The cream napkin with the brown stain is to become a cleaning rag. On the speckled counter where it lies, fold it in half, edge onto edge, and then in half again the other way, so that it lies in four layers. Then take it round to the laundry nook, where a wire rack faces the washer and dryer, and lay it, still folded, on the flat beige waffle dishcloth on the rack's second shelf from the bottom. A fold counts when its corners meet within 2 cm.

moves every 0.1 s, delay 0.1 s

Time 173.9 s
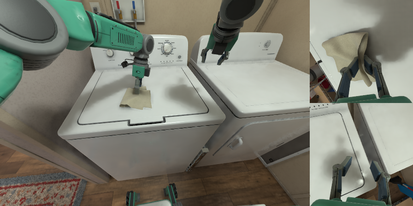C544 R562544355523583551591500459048e600461271 L482584357482596477511526596003e450509297 E492544

hold
hold
hold
hold
L499499498
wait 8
L499499498500500499537
hold
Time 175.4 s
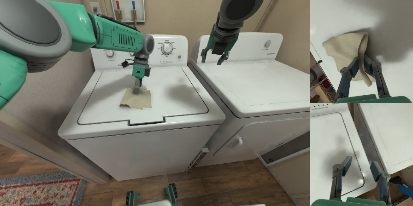C544 R562544355523583551591500459048e600461271 L482584357481595476511526596003e451511297 E492544

L498498498500500500500
hold
hold
hold
hold
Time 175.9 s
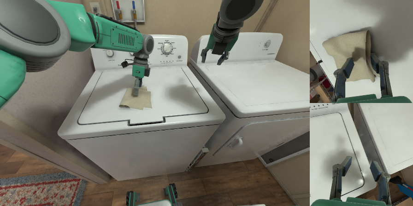C544 R562544355523583551591500459048e600461271 L481584357482595476511526596041e450510297 E492544

L499498499
L499497499
L499496499
L500495500501500500500
L500493500503500500500
L499491500504500499500
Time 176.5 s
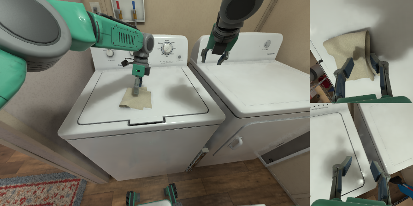C544 R562544355523583551591500459048e600461271 L482583357482596477511525596041e451510297 E492544

L498489499504500498500
L498488499505500497500
L498485499507500495500
L498481499509499492500e479478493
L498478499511499490500
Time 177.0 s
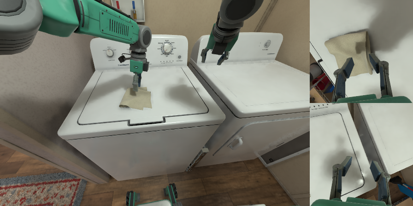C544 R562544355523583551591500459048e600461271 L481577358488598487512514598041e447501294 E492544

L498478499511499489500
L498485498507499492500
L499493498
hold
hold
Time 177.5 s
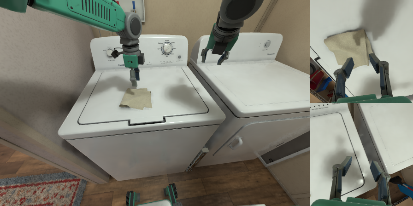C544 R562544356523583551591500459048e601461271 L481570358500600500511500599041e436490289 E492544

hold
hold
L519504499500503500488
L538511500501505500500
L539514499501505501500
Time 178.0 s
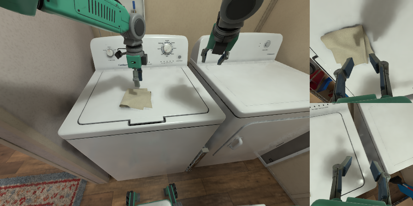C544 R562544356523583551591500459048e601461271 L487572358500600500514500599041e439491290 E492544

L527514498500504500500
L513514498
L502515499e501513507
L497514499e499511507
L498514498e500510505
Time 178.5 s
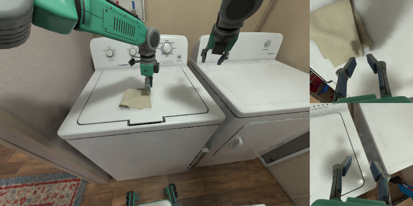C544 R562544356523583551591500459048e600461271 L496580358500600500518500598029e448499293 E492544

L499511498501500500500e501509504
L499509498
L499507499
L499505499
L499502499
